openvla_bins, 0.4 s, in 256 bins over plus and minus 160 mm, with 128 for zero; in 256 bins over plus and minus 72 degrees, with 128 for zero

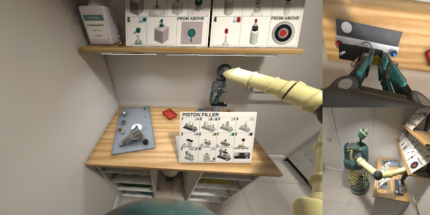R 410 -56 843, 0 80 61, -98 -12 16, 22. Base. Camera 641, 0 -79 -61

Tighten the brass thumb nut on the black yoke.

128 128 128 128 188 174 30 128 128 128
